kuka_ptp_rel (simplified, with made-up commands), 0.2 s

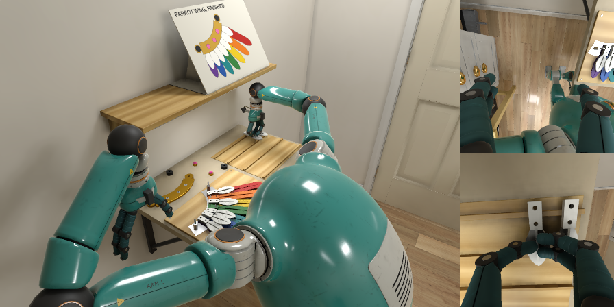R joints 88 95 -58 66 -81 86 -93, 534 -583 16, 3 1 -100, -3 -100 -1, 0, tips 0 -8 129, 12 7 131, -12 7 130. L joints 111 102 -27 130 -44 115 -19, 299 288 235, 0 0 -100, 0 -100 0, 126, tips 0 75 145, 12 -74 147, -12 -74 147. Torso joints 311. Base. Camera -172 605 774, 50 -69 -53, -82 -58 -2

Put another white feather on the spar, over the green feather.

R: PTP_REL {A1 0.32, A2 0.05, A3 0.13, A4 -0.08, A5 -0.10, A6 0.44, A7 -0.02}
R: SET_thumb({thumb_x 0.0, thumb_y 0.9, thumb_z -0.4})
